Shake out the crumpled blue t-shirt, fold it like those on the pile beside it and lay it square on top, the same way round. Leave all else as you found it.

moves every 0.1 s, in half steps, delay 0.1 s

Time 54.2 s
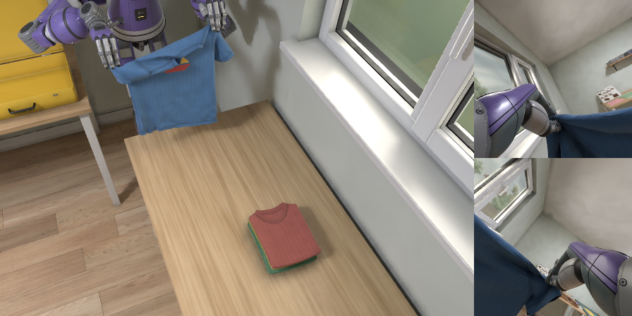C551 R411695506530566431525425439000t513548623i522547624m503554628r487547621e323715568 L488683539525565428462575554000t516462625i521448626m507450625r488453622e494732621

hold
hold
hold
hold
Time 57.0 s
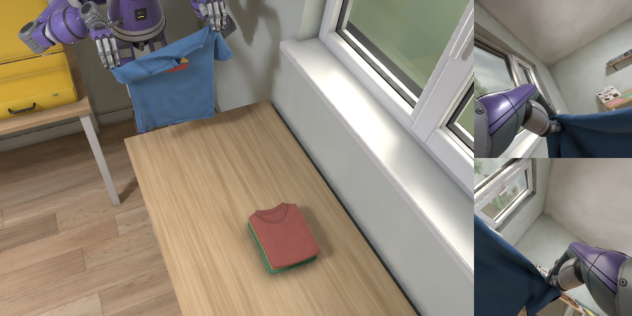C551 R411695506530566431525425439000t513548623i522547624m503554628r487547621e323715568 L488683539525565428462575554000t516461625i521448626m507450625r488453622e494732621

R496512513 L496506513
R491524525 L493512523
R492526527 L492516527
R493526525 L491518525
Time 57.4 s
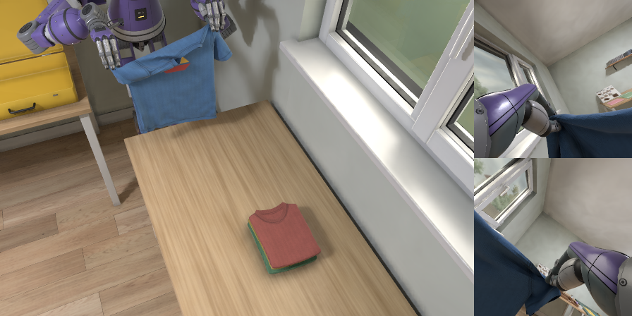C551 R409699510530566431525425439000t513548623i522547624m503554628r487547621e321716569 L487685542525565428462575554000t516461625i521448626m507450625r488453622e494734622

R493528523e482504513 L493518523
R493528523 L493520521
R493528521 L493520521
R495528519 L495522519
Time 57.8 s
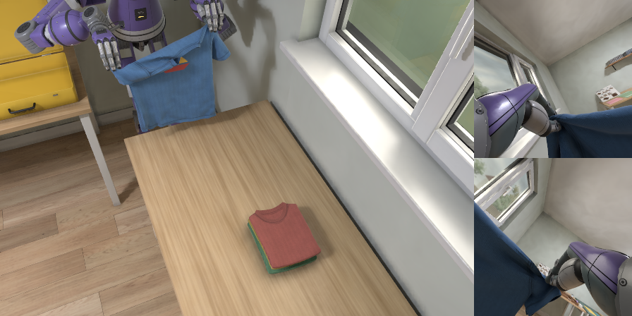C551 R408705515530566431525425439000t513548623i522547624m503554628r487547621e317718572 L485689547525565428462575554000t516461625i521448626m507450625r488453622e494738626

R496526515 L496522515
R498528512 L495524511
R497528508500500502500 L497522508
R497528508 L499522506
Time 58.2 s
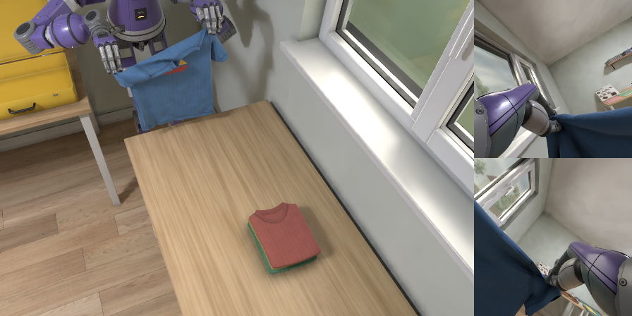C551 R407711518530566431526425439000t513548623i522547624m503554628r487547621e315721575 L484694551525565428462575554000t516461625i521448626m507450625r488453622e494742630

R499526506 L499524504
R501528504 L498526502e503514520
R500530502 L500526502
R500528502 L500528502
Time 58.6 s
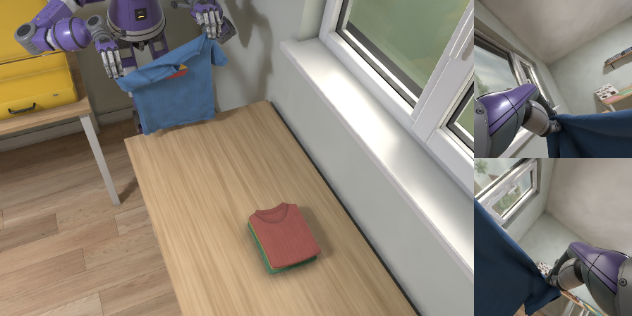C551 R407717519529566431526425439000t513548623i522547624m503554628r487547621e314723576 L484699551525565428463575554000t516461625i521448626m507450625r488453622e494746634

R500528502 L500530502
R500528500 L502528500
R501528496502500500500e498504502 L503528495502500500500
R505526493504500501500 L505526491504500501500
